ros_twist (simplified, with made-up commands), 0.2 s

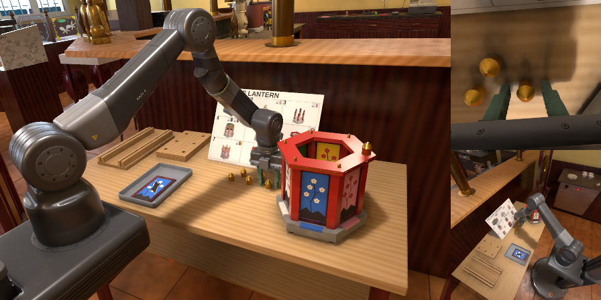R 625 -220 17, 0 0 -100, 10 -99 0, 44. Base. Camera -222 -630 610, 74 51 -44, 54 -84 -7

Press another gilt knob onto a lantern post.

twist: {linear: {x: 0.002, y: 0.002, z: 0.001}, angular: {x: 0.02, y: 0.02, z: 0.00}}
gripper: {position: 0.004}
cmd_vel: {linear: {x: 0.000, y: 0.000}, angular: {z: 0.00}}
